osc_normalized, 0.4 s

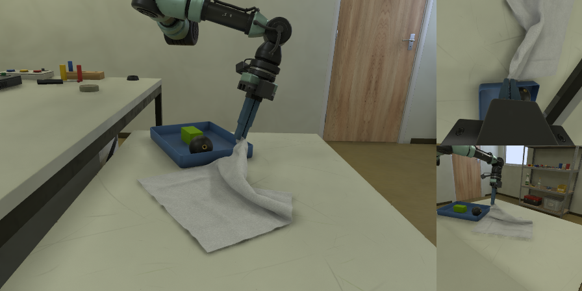R 448 172 799, 15 -31 -94, 42 -84 34, 2. Camera 1189 103 1019, -95 2 -32, 1 100 2

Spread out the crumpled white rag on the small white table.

[-0.122, 0.195, -0.273, -0.214, -0.101, -0.004, 1.00]
